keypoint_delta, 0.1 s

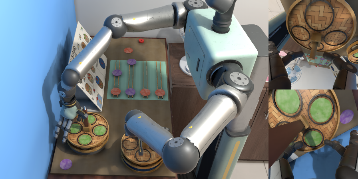R -245 1226 989, 3 100 -2, -52 0 -86, 56, tips 0 -37 134, 23 99 132, 0 37 137, -23 98 133. L 71 1183 905, 19 85 48, -98 16 11, 50, tips 0 35 131, 23 -102 129, 0 -33 132, -23 -102 129. Camera 1332, 2 71 71, 100 -2 0

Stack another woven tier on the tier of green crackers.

R500486500500499500500499500t500500500i500503498m500500500r500504496 L500500500496501500505499499t500500499i500501501m500500500r500500500
